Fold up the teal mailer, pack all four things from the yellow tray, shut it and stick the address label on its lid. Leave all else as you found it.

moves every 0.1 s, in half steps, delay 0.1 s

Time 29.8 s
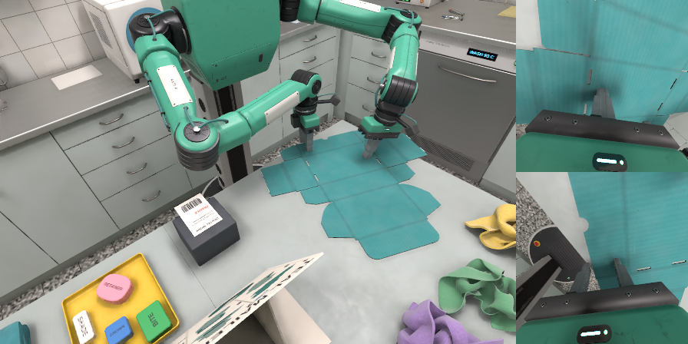C543 R526656445502600494525494403044e455602388 L570656424474596494407474475000e614593515

hold
R499500496
hold
R499498496498500498500
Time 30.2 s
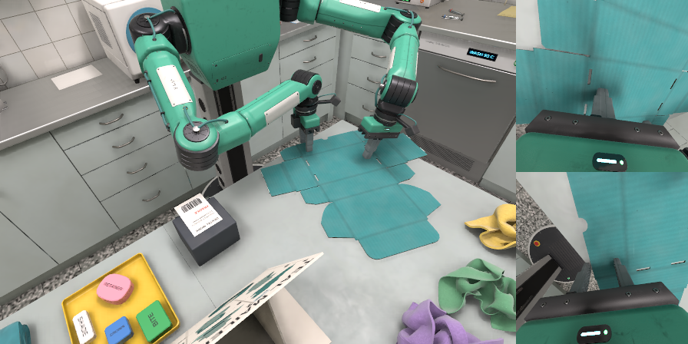C543 R526656444501600494525494403044e454602387 L570656424475596494407474475000e614593515

R499500496
R499500496
R498500500
R498500500
hold
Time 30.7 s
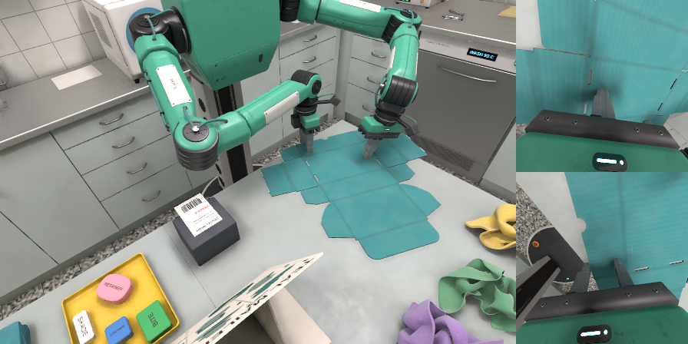C543 R526656443502600494525493403044e454602387 L570656424475596494407474475000e614593515

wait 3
R500500498498500500500
R499500496
R499498496498500500500
R499496496
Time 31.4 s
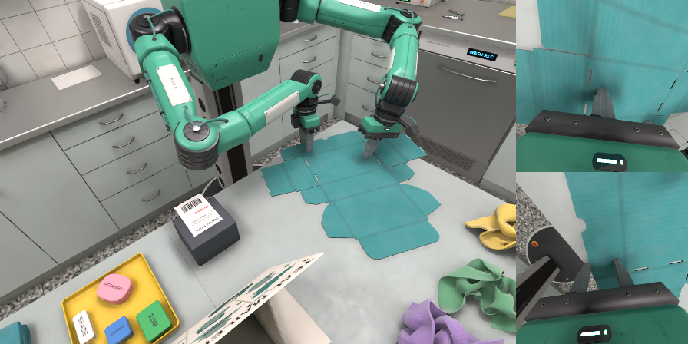C543 R526656443502600493525493403045e455602387 L570656424475596494407474475000e614593515

R502494498498500500500
R502490498
R499488496494500499500
R497486496491500497500
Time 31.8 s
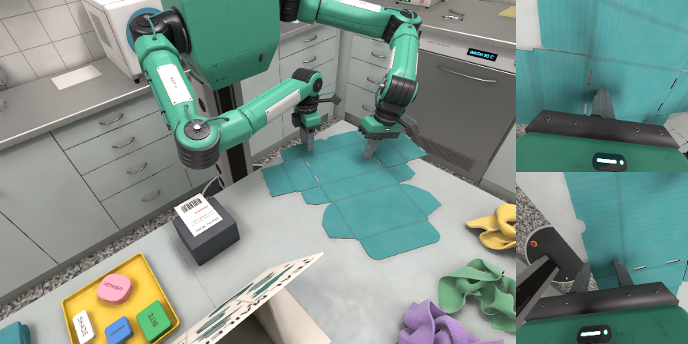C543 R527655443501600491525491404044e455601387 L570656424475596494407474475000e614593515

R500484498491500497500
R500484498491500497500
R499484496489500496500
R497482496487500496500
